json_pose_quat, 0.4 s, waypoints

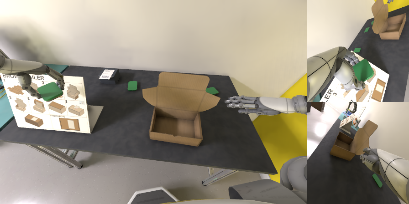R 368 -477 1002, 11 13 -98, 63 76 18, 39, tips 30 105 101, 29 155 105, 5 166 110, -19 156 105. L 545 339 1123, 0 1 -100, -63 78 1, 60, tips 12 -11 134, 25 -87 135, 7 -87 135, -11 -89 131. Base. Camera 131 -13 1452, 66 -10 -74, -15 -99 0
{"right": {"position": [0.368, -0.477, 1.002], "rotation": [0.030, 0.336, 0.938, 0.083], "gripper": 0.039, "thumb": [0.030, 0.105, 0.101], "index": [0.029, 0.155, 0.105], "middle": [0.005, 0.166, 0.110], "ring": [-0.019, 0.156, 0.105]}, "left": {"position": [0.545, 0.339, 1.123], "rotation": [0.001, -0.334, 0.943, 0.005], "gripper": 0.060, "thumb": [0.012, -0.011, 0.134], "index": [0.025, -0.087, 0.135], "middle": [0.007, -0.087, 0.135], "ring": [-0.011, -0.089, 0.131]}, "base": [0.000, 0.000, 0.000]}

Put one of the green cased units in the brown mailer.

{"right": {"position": [0.368, -0.478, 1.002], "rotation": [0.030, 0.336, 0.938, 0.082], "thumb": [0.031, 0.105, 0.101], "middle": [0.005, 0.165, 0.110]}, "left": {"position": [0.515, 0.201, 1.084], "rotation": [0.000, -0.206, 0.979, 0.001], "gripper": 0.045, "thumb": [0.013, -0.041, 0.129], "index": [0.024, -0.070, 0.133], "middle": [0.007, -0.078, 0.134], "ring": [-0.011, -0.084, 0.130]}}
